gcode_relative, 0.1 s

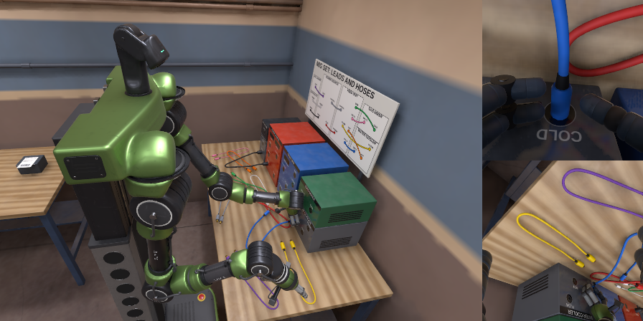R 432 -267 222, 24 30 -93, -78 62 0, 126, tips 0 -75 145, 12 74 147, -12 74 147. L 650 148 52, 20 0 -98, 0 100 0, 27, tips 0 23 129, 12 -21 130, -12 -22 130. Base. Camera 156 -703 1061, 19 80 -56, 98 -20 4

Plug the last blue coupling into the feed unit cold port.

T2 G91 G1 X-6.1 Y5.6 Z7.1 A0.0 B0.0 C1.6 S33.1
T2 M100 (thumb) 0.0 2.2 0.0
T2 M100 (index) 0.0 -2.2 0.0
T2 M100 (middle) 0.0 -2.2 0.0
